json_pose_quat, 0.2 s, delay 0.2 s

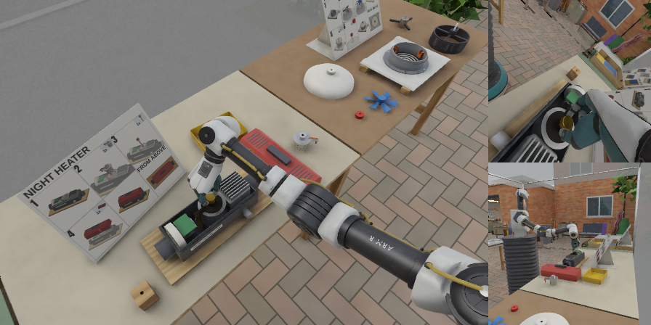R 563 -402 136, 0 0 -100, 32 95 0, 13, tips 16 27 124, 15 65 125, 6 45 63, -10 42 56, -22 42 51. Base. Camera 314 2 931, 19 -56 -80, -95 -31 -1
{"arm": {"position": [0.563, -0.402, 0.136], "rotation": [0.000, 0.164, 0.987, 0.000], "gripper": 0.013, "thumb": [0.016, 0.027, 0.124], "index": [0.015, 0.065, 0.125], "middle": [0.006, 0.045, 0.063], "ring": [-0.010, 0.042, 0.056], "little": [-0.022, 0.042, 0.051]}, "base": [0.000, 0.000, 0.000]}

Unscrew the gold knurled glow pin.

{"arm": {"position": [0.562, -0.401, 0.135], "rotation": [0.000, 0.438, 0.899, -0.003], "gripper": 0.019, "thumb": [0.016, 0.024, 0.124], "index": [0.015, 0.069, 0.125], "middle": [0.006, 0.044, 0.063], "ring": [-0.010, 0.042, 0.057], "little": [-0.021, 0.042, 0.051]}}
